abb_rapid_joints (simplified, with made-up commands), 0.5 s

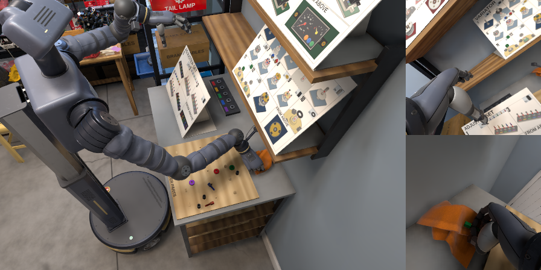R joints 34 23 -27 54 -9 -74 118, 631 -435 1, 36 -3 -93, -9 -100 0, 0, tips 18 37 105, 19 54 107, 6 44 65, -10 42 58, -22 41 53. L joints 73 25 -41 125 42 -100 47, 510 45 492, 38 -15 -91, -85 34 -41, 96, tips 15 12 123, 21 -106 124, 4 -106 125, -13 -107 122, -28 -104 102. Torso joints 789. Base. Camera 74 -769 1082, 33 48 -81, 82 -57 -1
T_ROB_R: MoveAbsJ [33.7,23.1,-26.8,54.5,-9.1,-73.8,118.5], v10, fine, tool0;
T_ROB_R: g_MoveTo 0.0;
T_ROB_R: Set_thumb [18.2,36.9,104.9];
T_ROB_R: Set_index [19.0,53.8,107.0];
T_ROB_R: Set_middle [6.4,44.3,65.0];
T_ROB_R: Set_ring [-10.3,41.5,57.9];
T_ROB_R: Set_little [-21.6,40.9,52.6];
T_ROB_L: MoveAbsJ [72.8,24.6,-41.0,125.1,42.0,-100.0,46.6], v10, fine, tool0;
T_ROB_L: g_MoveTo 96.0;
T_ROB_L: Set_thumb [15.0,12.0,123.1];
T_ROB_L: Set_index [21.1,-105.7,124.2];
T_ROB_L: Set_middle [4.0,-106.2,125.3];
T_ROB_L: Set_ring [-12.5,-106.9,121.5];
T_ROB_L: Set_little [-28.1,-104.4,102.2];
Set_torso [789.3];
Set_base [0.0,0.0,0.0];

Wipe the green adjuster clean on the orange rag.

T_ROB_R: MoveAbsJ [34.4,24.2,-28.0,53.0,-7.5,-72.5,118.5], v20, fine, tool0;
T_ROB_R: g_MoveTo 0.5;
T_ROB_R: Set_thumb [18.4,40.1,103.8];
T_ROB_R: Set_index [19.2,50.8,105.9];
T_ROB_R: Set_middle [6.3,43.8,65.4];
T_ROB_R: Set_ring [-10.5,41.7,57.6];
T_ROB_R: Set_little [-21.2,40.9,52.6];
T_ROB_L: MoveAbsJ [73.0,24.4,-41.1,124.8,42.0,-100.0,46.6], v10, fine, tool0;
